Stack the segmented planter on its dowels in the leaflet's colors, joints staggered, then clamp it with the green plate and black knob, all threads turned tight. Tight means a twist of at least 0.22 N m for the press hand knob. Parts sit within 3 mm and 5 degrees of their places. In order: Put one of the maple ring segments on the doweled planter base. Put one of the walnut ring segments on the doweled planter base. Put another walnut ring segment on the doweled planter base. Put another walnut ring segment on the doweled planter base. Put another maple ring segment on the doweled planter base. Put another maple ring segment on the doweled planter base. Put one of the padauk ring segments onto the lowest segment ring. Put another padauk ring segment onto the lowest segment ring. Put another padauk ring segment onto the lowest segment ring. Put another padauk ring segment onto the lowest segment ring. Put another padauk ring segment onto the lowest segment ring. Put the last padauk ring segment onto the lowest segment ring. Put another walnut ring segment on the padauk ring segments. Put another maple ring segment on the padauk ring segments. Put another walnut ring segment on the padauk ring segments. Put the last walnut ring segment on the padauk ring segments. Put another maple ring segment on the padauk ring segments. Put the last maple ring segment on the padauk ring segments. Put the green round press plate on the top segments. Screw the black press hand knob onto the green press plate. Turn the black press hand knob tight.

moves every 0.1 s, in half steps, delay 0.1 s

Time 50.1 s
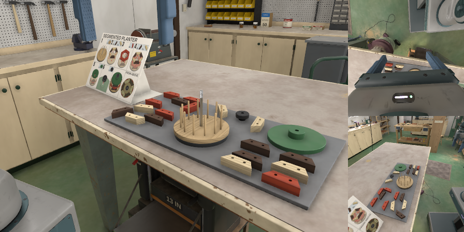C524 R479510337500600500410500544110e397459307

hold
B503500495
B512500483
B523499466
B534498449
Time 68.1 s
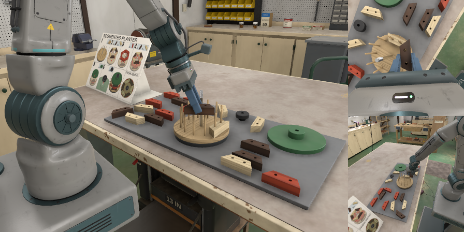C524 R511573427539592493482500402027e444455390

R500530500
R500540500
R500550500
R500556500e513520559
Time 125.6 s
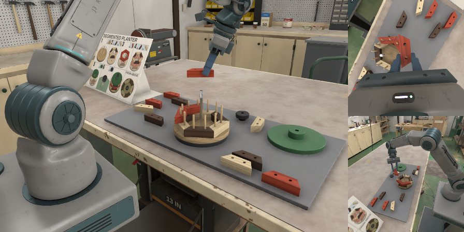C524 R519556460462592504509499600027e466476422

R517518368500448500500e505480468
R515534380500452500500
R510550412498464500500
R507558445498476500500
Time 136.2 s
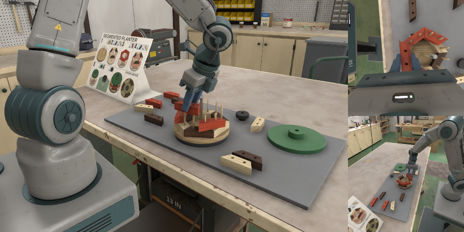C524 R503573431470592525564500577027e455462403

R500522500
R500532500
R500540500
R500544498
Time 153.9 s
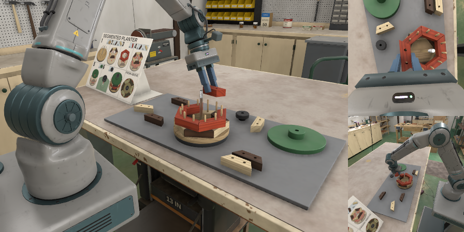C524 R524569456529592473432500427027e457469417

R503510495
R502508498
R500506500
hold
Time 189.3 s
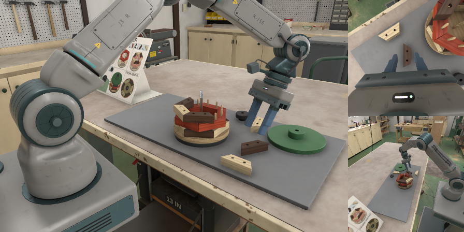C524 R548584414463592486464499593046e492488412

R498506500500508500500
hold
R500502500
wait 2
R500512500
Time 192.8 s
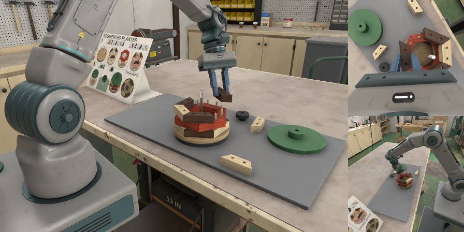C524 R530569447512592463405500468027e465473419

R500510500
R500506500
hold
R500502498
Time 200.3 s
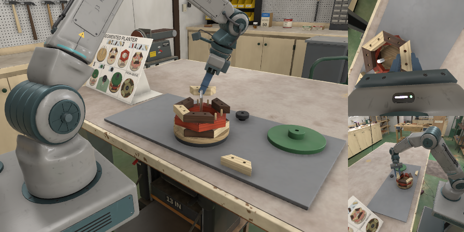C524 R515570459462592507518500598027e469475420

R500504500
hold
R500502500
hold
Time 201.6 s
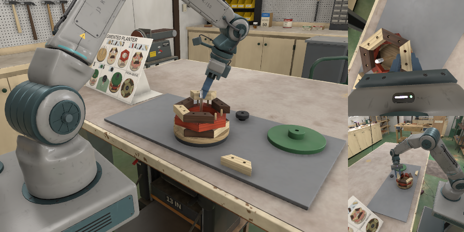C524 R516574458462592507518500598027e469477421

R500524500
R500526498
R500522500
R500512500
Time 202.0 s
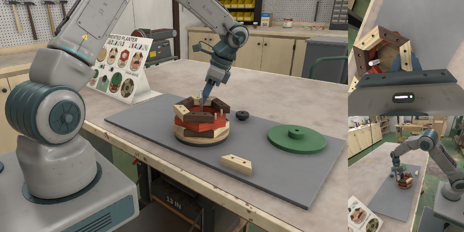C524 R516579459462592507518500598027e470478422

hold
hold
R500500500
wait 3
R500500500500500500511
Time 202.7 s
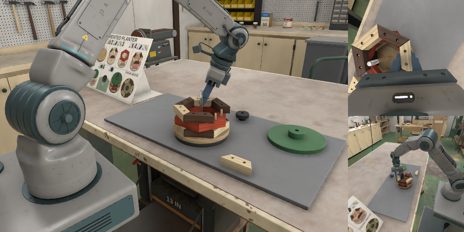C524 R516579459462592507518500598027e471479423

hold
hold
hold
R500494500
R500476500
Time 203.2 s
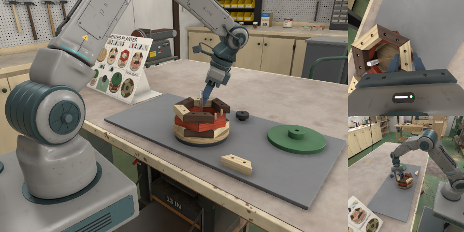C524 R516579459462592507518500598038e471479423

R502450498
R503418495500502500500
R504406483500506500500
R511424457498510500500
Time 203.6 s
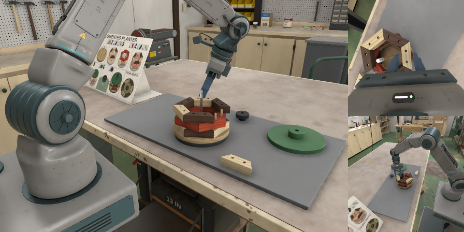C524 R516570458462592507519500598038e468475419

R521458428498518500500
R530496402500524502500
R534528382500530502500
R536550374500532502500
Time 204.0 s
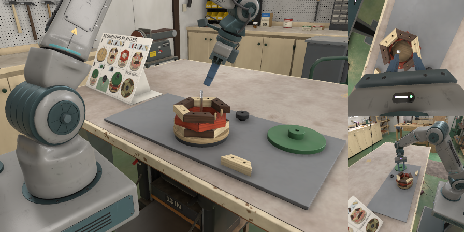C524 R520560445463592512530500595038e467469410

R538562371500532500504e534506476
R538568371498530500500
R535566376498530500504
R533562385500530500500
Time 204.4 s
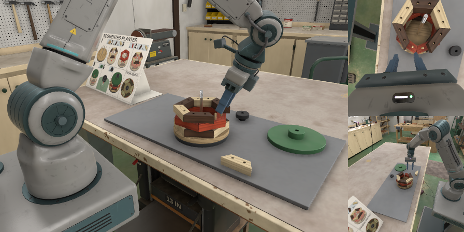C524 R527572417466592520551500586042e474469404

R528554400500524500500
R520538430500516500500
R512522463498510498500
R505512485
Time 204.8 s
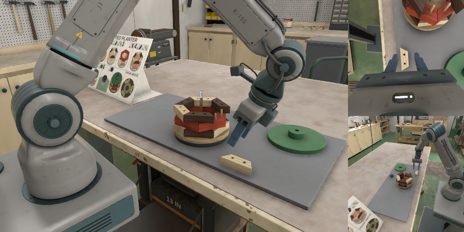C524 R533583397470592526566500575046e484474399

R501506496
R500502500500500500500
hold
hold
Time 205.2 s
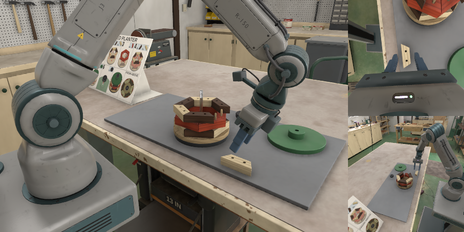C524 R533585395471592526567501574046e485475399

R500514500
R500528498502498500500
R499542496
R499548496
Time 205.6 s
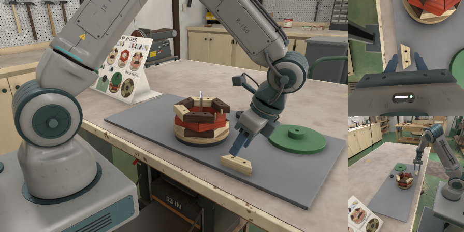C524 R533588394470592526567500575046e487476399

R500546498500498498500
R500540500
R500526500500500500500
R500514500500500500472
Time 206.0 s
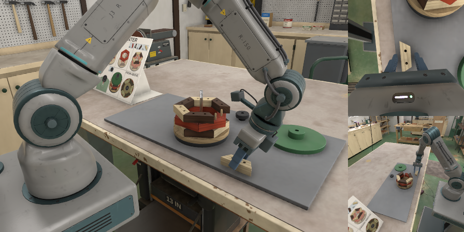C524 R533598394471592526566500575046e492480400

hold
hold
hold
R500498500
R500490500
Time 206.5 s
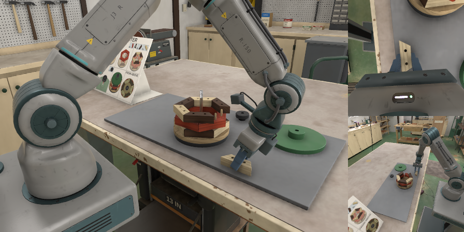C524 R533599394471592526566500575027e493481400

R498478500
R498456502500498500500
R499436506500492500500
R496420521500476500500e458468505
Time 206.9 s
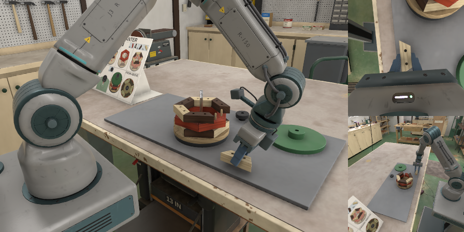C524 R533594394471592526566500575027e490479399

R491416537500456502500
R487420556500434502500
R486432566500418500500
R485452575500410500500
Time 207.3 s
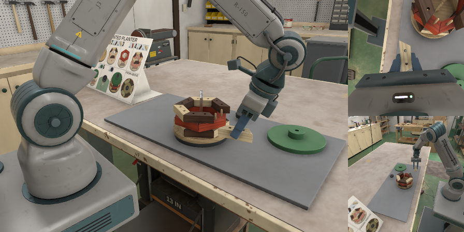C524 R532577401464592516540500591027e481472401

R484472577500408500500
R484488577500408502500
R483496575500410502500
R484500571500416500500
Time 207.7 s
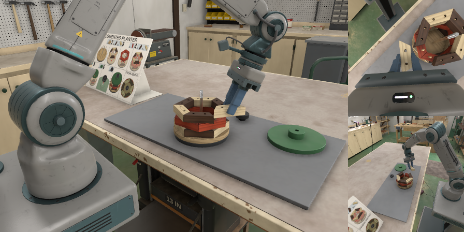C524 R529570417462592491475500597027e476472407

R487502562500424500500e477508536
R489500545500444500500e479504527
R494502528500466500500
R499504513502484500500
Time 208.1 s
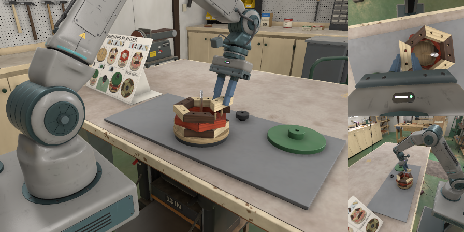C524 R526570431472592472428500570027e472474414

R501508504
R500508500
R500508500
hold
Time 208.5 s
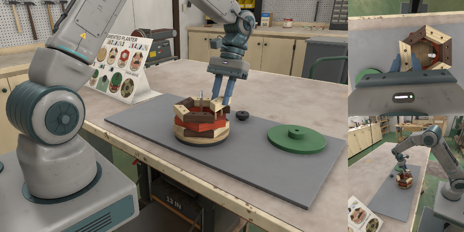C524 R526571432474592470424499565027e472474415

R500502500
hold
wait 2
R498504500
R498506500
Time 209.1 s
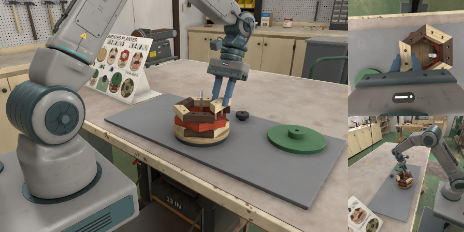C524 R526572432474592471424499565027e472475416

R498510500
R500512500
R500516500
R500520500
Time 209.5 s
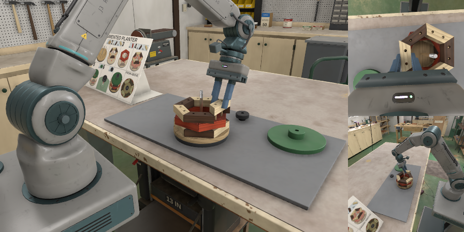C524 R526574432474592471424499565027e473475416

R500526498
R498528500
R498520500
R500512500
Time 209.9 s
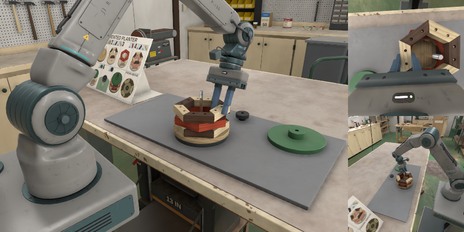C524 R526579432474592470424500565027e474477418

hold
hold
R500500500500500500500
hold
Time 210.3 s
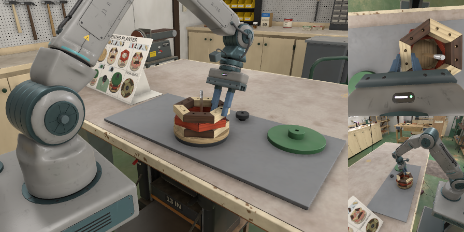C524 R526580432474592470424500565027e475477418

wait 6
R500500500500500500511
hold
hold
hold
hold
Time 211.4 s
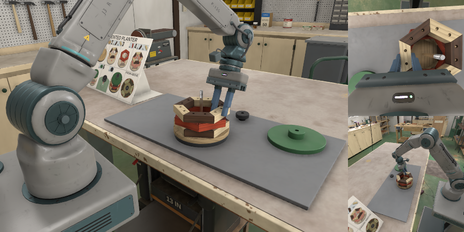C524 R526580432475592470424500565037e474477418

hold
R500496500
R500480500
R504462499500498500500
R516452499500492500500
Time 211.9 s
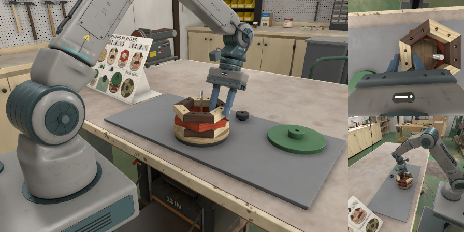C524 R526578432474592470424500565038e474477417

R536454496500484502500
R571472495498470502500
R600492491497458503500
R621504491494448501500
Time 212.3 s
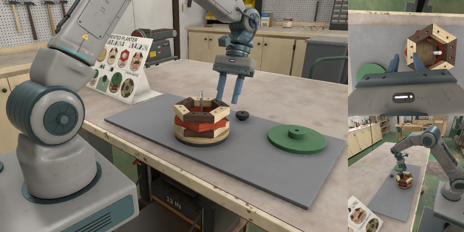C524 R533569432478592467416500555038e476477416

R631506490494442501513
R632518488496440501500
R632534488496442499524
R625550490496446499500
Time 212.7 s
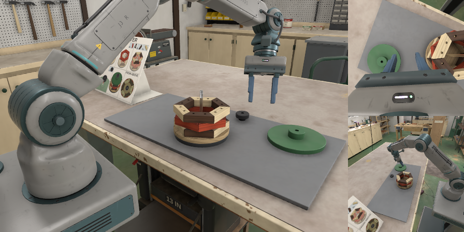C524 R560571429492590457402499518051e489490418

R610558491496452499500
R580548493498464498500
R548532496500478498500
R520518500500490498500
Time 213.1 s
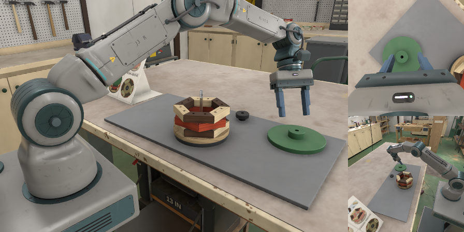C524 R582581427506589454401499485064e501505418

R508510500500496498500
hold
R500502500
hold
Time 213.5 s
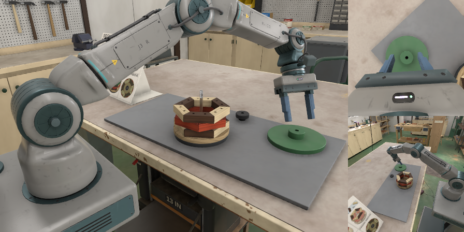C524 R585583427509588454402500480064e503508418

hold
R496512501
R495524503
R495538503
R496544501500502500500
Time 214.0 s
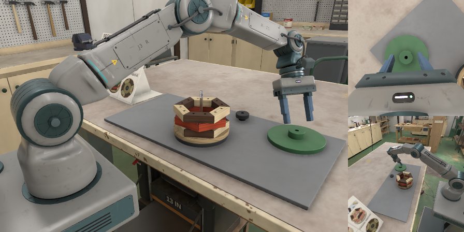C524 R584586427509588454402500480064e503508419

R498542500
R500534500
R500522500
R500510500500500498470
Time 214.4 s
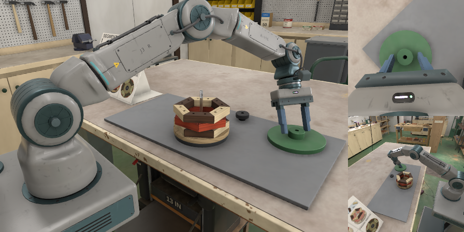C524 R584594427509588454402500481064e504512420

R500504500
hold
hold
R500500500
R500488500
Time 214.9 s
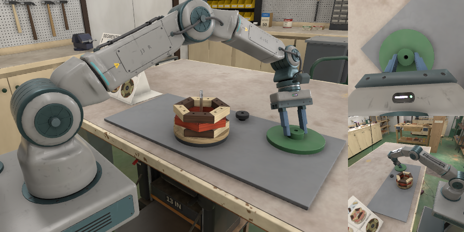C524 R584596427509588454402500481045e504513420

R500470500
R496438501502498500500
R490410502502496500500
R469390507500492500500
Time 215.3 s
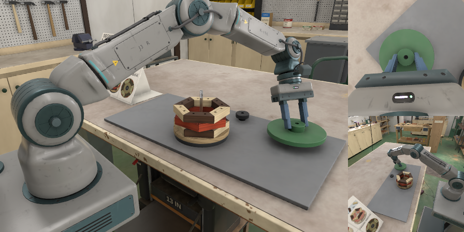C524 R584587427510588454402501480045e502509419

R443384512498484500500
R414380518498476500500e408384491
R394386523500470500500e392382482
R384406523500468500500
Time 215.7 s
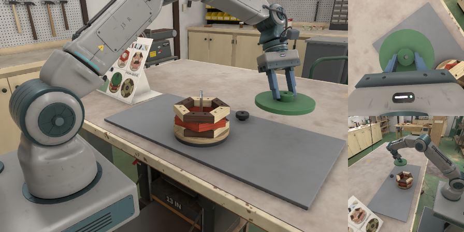C524 R570563430516588456406501467045e489489417

R382432523500468500500
R384462523498466502500
R382484523498466502500
R382498523498468500500
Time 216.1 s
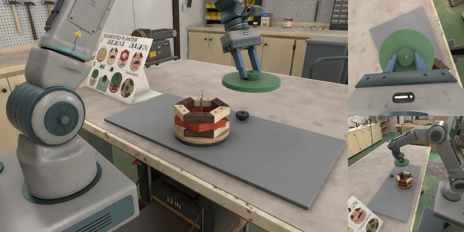C524 R546551436526588461417500445045e467469410

R384502523500468500500
R392508523500470502500
R404512520500472502500
R430510515500480500500
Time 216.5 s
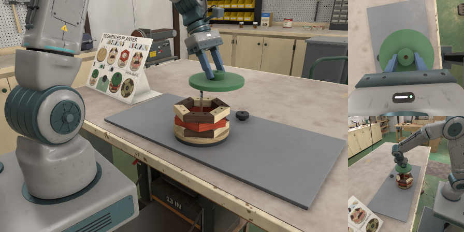C524 R522553441534588468431501427045e452460402

R455508508500488500500
R480508504
R494510501
R500508500
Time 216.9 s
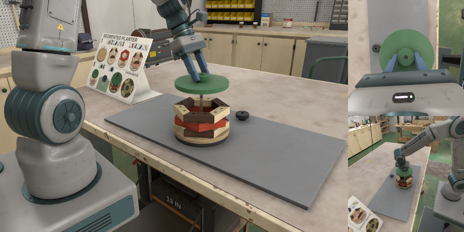C524 R514555443537588471437501422045e447458399

R500504500
R500502500
R500502500
hold
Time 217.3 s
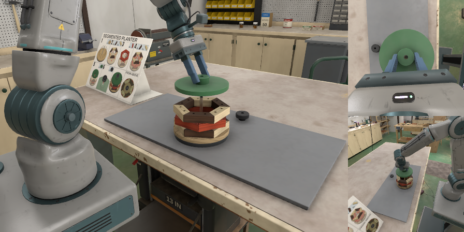C524 R514556443537588471437500422045e448458400

hold
hold
R500502498
R500504498
R500506498
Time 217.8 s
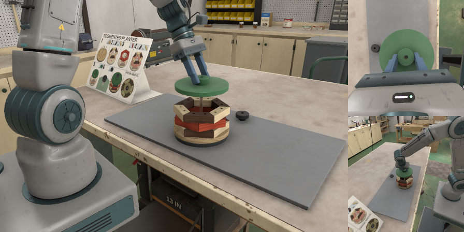C524 R514557443537588471437500422045e448458400

R500508498
R500512498
R500516500
R500522500
